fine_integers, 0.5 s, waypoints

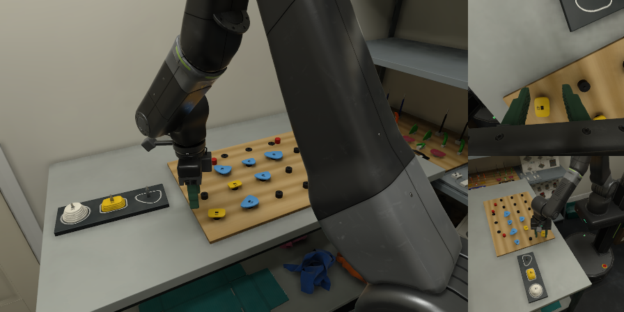R 523 137 71, 1 0 -100, 95 -32 1, 45. Base. Camera -32 250 519, 80 -31 -52, -37 -93 -2
52282,13664,7081,25542,18231,71,4497,0,0,0

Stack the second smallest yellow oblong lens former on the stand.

49557,9325,5972,25895,17744,58,4497,3,0,-1
